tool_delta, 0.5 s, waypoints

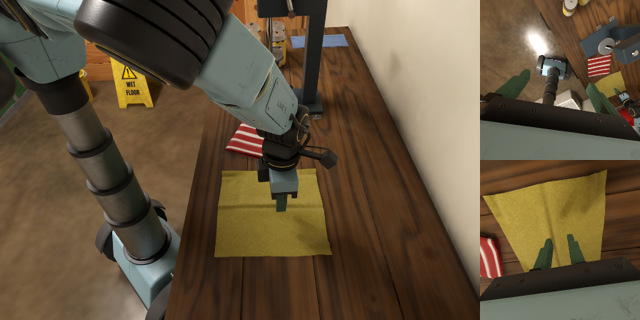R 46 526 395, 0 100 0, 3 0 -100, 28. L -154 109 927, 0 100 0, 67 0 -74, 110. Camera 1484, -5 71 70, 100 7 0

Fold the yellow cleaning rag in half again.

R568568520499500499500 L500500500
